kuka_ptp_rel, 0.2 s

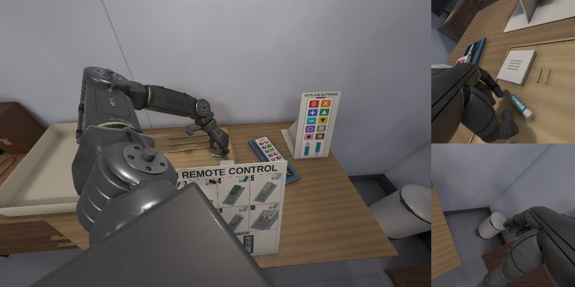R joints 123 49 -98 114 83 -81 66, 505 -160 380, 0 0 -100, 100 0 0, 81, tips 13 -10 103, 18 89 104, 3 89 105, -11 90 102, -24 88 86. L joints 48 87 -80 96 129 -45 -86, 378 406 30, 0 0 -100, -38 92 0, 12, tips 15 -23 90, 14 -57 92, 5 -37 62, -8 -34 55, -18 -33 49. Torso joints 693. Base. Head 53 49. Camera 100 63 600, 39 52 -76, 80 -61 0

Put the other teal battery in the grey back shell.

R: PTP_REL {A1 -0.01, A2 0.02, A3 -0.01, A4 0.05, A5 -0.02, A6 0.01, A7 0.03}
L: PTP_REL {A1 5.67, A2 -3.40, A3 -3.85, A4 -3.93, A5 -1.71, A6 -9.93, A7 -10.04}
L: GRIP(11.7)
